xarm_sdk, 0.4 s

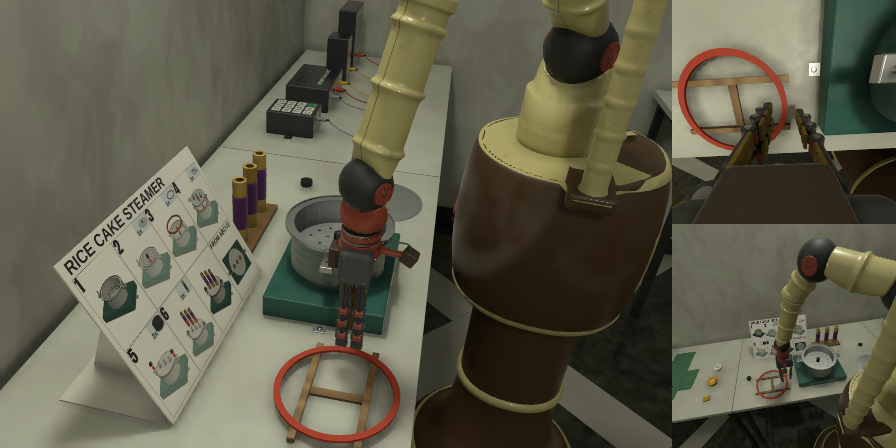R 316 413 68, 0 0 -100, 10 -100 0, 36. Base. Camera 141 1211 760, 22 -83 -51, -95 -30 6
arm.set_servo_cartesian([316.0, 413.3, 67.8, 179.9, -0.1, 5.5])
arm.set_gripper_position(233)
base.move(0.0, 0.0, 0.0)

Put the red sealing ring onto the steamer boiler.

arm.set_servo_cartesian([315.4, 412.8, 60.4, 180.0, -0.1, 5.5])
arm.set_gripper_position(168)
